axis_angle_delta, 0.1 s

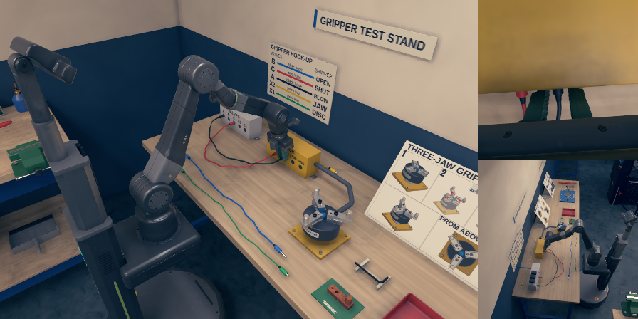R 630 -53 914, 21 1 -98, 1 -100 0, 23. Base. Camera -210 -913 1764, 47 66 -59, 81 -59 -2

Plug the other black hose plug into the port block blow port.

position: -0.1 0.0 0.0; rotation: -0.76 -0.07 -0.64 0.2; gripper: 3.1
base: 0.0 0.0 0.0
